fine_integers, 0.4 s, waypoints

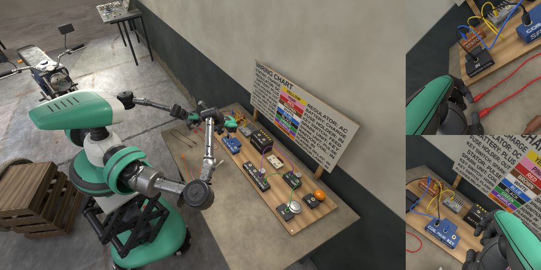R 531 -316 223, 2 9 -100, 97 -25 0, 14, tips 17 26 106, 18 67 107, 7 43 74, -10 40 66, -21 39 59. L 570 -26 46, 1 3 -100, -98 18 0, 8, tips 18 -30 106, 18 -63 108, 6 -43 74, -10 -40 66, -22 -39 59. Base. Camera -48 -790 984, 46 52 -72, 69 -72 -8
53130,-31587,22304,-24392,-18866,-1051,1410,1743,2615,10627,1755,6729,10739,663,4320,7434,-983,4021,6576,-2098,3888,5946,57023,-2609,4591,-19884,23960,341,798,1790,-3033,10589,1779,-6348,10823,596,-4315,7396,-984,-4012,6590,-2157,-3862,5919,0,0,0

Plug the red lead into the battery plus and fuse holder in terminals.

53139,-31588,22283,-24388,-18861,-1041,1400,1805,2651,10562,1751,6742,10745,664,4322,7445,-988,4009,6573,-2065,3894,5947,56598,-2488,83,-19885,23959,345,824,1783,-3039,10589,1802,-6371,10742,575,-4358,7346,-985,-4013,6604,-2137,-3863,5923,0,0,0
